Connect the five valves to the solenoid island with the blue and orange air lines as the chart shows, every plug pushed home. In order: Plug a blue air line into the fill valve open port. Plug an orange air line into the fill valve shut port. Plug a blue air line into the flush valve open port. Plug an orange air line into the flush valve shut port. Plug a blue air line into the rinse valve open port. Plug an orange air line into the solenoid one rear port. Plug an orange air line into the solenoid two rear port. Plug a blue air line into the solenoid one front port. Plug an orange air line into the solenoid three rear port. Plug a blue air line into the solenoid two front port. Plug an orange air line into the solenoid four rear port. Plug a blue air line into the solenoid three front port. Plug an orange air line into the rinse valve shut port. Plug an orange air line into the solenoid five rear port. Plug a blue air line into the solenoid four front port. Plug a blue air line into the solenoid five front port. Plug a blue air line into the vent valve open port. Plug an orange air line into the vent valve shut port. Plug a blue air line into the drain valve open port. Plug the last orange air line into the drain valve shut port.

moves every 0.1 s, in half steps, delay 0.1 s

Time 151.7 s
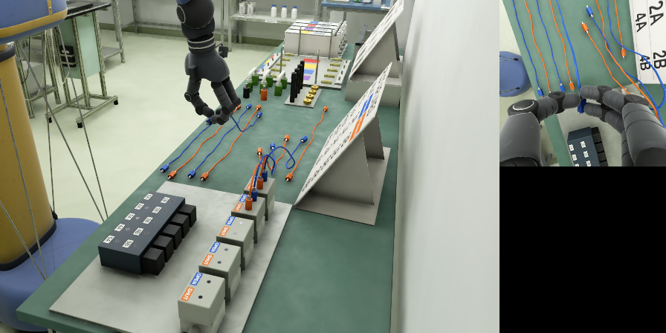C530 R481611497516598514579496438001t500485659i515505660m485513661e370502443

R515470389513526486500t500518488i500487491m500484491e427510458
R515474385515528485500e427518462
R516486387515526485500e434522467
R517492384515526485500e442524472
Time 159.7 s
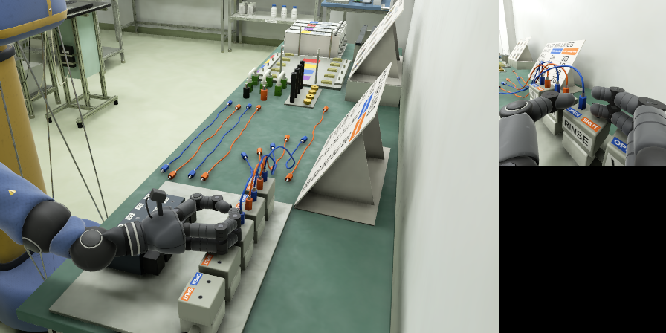C530 R490629427591498541541496409024t500476659i515522660m485523660e319573441

R435444485490498503500
R460420510474498507500
R484406534463498511500
R498422556450494513500
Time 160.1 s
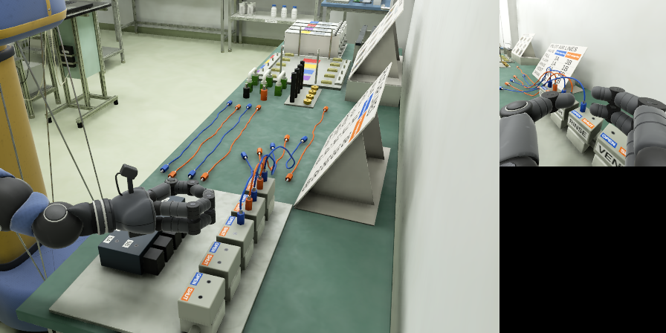C530 R481615428591509540541484410024t500476659i515522660m485522660e305556432

R510440569441490514500
R515458574438486516500
R515470574437482514500
R515478574435476515500
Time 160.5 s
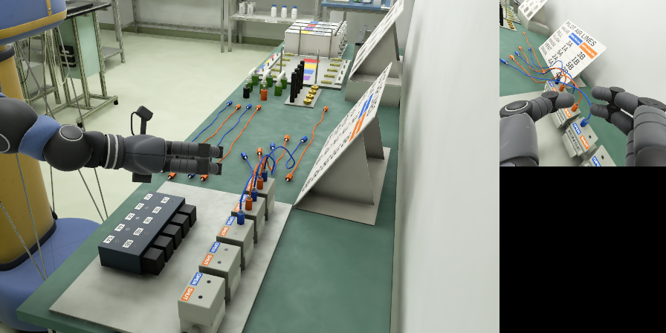C530 R484607443586535538551451429024t500476659i515522660m485522660e305540427

R515484574432472514500e554458495
R518486575430466513500e568462499
R519490576428458514500e583468505
R520492578426452515500e597470511
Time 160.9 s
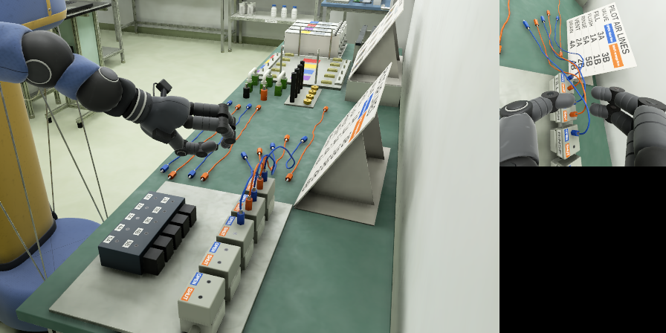C530 R488606458572561533568431476024t500476659i515522660m485522660e317532426

R521492575428444514500e612464517
R520494578429436516500e625462525
R520494578432430517500e635456534
R521496580435426519500e640454544
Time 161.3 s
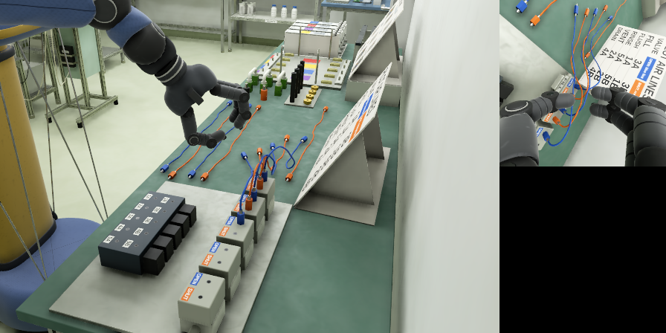C530 R492606473552582524569443544024t500476659i515522660m485522660e340524430

R522498579441420521500e644452556
R522500582445416521500e647446566
R522500582452414521500
R523502583458412523500
